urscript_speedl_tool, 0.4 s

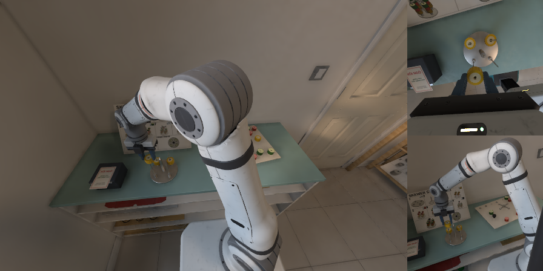R -249 494 378, 1 100 0, 100 -1 -2, 37. Base. Camera 671, 0 69 73, 100 0 0

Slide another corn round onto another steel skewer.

speedl(in_tool([-0.006, -0.010, 0.033, 0.00, 0.00, 0.00]), a=5)
rq_move(255)
set_base([0.000, 0.000, 0.000])
